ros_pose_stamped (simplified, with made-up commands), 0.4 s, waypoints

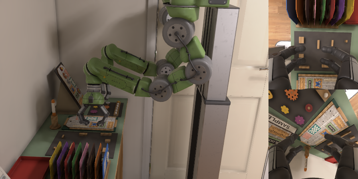R 453 -96 114, 26 24 -93, -69 73 -1, 71, tips 18 -49 146, 18 38 140, -18 38 140, -18 -39 141. L 425 186 105, 0 31 -95, 100 0 0, 37, tips 18 27 130, 18 -26 131, -18 -26 131, -18 26 131. Base. Camera 214 1317 727, 3 -93 -37, -100 -4 2
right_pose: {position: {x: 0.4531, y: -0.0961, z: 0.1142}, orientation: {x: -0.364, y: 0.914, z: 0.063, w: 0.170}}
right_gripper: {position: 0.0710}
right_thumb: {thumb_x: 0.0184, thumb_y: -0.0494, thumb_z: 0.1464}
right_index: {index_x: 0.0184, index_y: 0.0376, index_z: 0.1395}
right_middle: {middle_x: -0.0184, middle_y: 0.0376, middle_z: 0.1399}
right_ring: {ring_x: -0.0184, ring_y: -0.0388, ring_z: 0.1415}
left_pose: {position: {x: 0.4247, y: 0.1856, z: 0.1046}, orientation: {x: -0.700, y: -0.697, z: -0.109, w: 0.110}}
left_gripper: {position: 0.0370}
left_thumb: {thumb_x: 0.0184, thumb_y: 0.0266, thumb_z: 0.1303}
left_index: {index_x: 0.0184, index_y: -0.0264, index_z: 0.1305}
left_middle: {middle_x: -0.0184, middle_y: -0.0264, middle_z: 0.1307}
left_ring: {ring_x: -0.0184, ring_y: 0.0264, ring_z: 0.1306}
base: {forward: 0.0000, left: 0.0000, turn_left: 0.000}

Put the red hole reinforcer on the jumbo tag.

right_pose: {position: {x: 0.4301, y: -0.1343, z: 0.0769}, orientation: {x: -0.360, y: 0.920, z: 0.057, w: 0.147}}
right_gripper: {position: 0.0401}
right_thumb: {thumb_x: 0.0184, thumb_y: -0.0322, thumb_z: 0.1330}
right_index: {index_x: 0.0184, index_y: 0.0230, index_z: 0.1307}
right_middle: {middle_x: -0.0184, middle_y: 0.0226, middle_z: 0.1305}
right_ring: {ring_x: -0.0184, ring_y: -0.0234, ring_z: 0.1307}
left_pose: {position: {x: 0.4248, y: 0.1856, z: 0.1045}, orientation: {x: -0.700, y: -0.697, z: -0.110, w: 0.110}}
left_gripper: {position: 0.0369}
left_thumb: {thumb_x: 0.0184, thumb_y: 0.0260, thumb_z: 0.1302}
left_index: {index_x: 0.0184, index_y: -0.0267, index_z: 0.1306}
left_middle: {middle_x: -0.0184, middle_y: -0.0270, middle_z: 0.1309}
left_ring: {ring_x: -0.0184, ring_y: 0.0269, ring_z: 0.1308}
base: {forward: 0.0001, left: 0.0000, turn_left: 0.000}
